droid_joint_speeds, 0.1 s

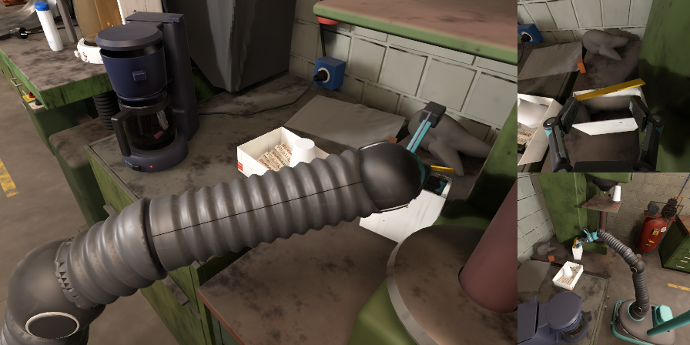R joints 30 21 61 43 56 132, 740 -242 935, 84 17 -52, 16 -99 -7, 80. Torso joints 129. Camera 236 -411 1306, 52 58 -62, 74 -67 -1

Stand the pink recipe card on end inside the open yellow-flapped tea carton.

[0.05, -0.02, -0.01, 0.16, 0.01, -0.20, 0.17, 0.000]
